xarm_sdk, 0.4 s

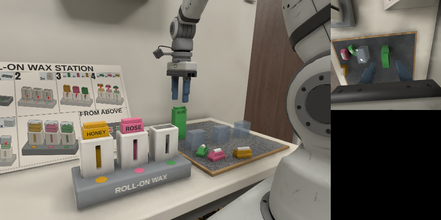R 527 -162 161, 0 0 -100, 99 -12 0, 50. Camera 27 303 261, 76 -61 -21, -62 -78 3
arm.set_servo_cartesian([526.8, -162.2, 161.0, 179.9, 0.1, 83.3])
arm.set_gripper_position(389)

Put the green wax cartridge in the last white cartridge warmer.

arm.set_servo_cartesian([526.6, -162.1, 147.2, 179.9, 0.2, 83.3])
